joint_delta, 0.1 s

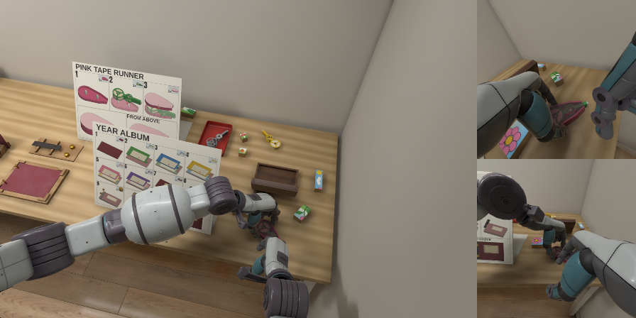R joints 15 34 -12 109 43 -62 31, 623 -218 92, 1 46 -89, 100 -2 0, 34, tips 21 20 153, 21 96 155, 9 55 92. L joints 50 4 -52 65 35 -52 25, 758 -191 26, -10 -24 -97, -91 41 -1, 31, tips 21 -22 153, 22 -91 155, 8 -56 78. Torso joints 568. Base. Camera 286 -328 1007, 55 28 -79, 47 -89 1

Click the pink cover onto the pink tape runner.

R499500500499500500500501t500500500i500500500m500500500 L502503492502500501513485t503460489i506538488m500500500 B500500500
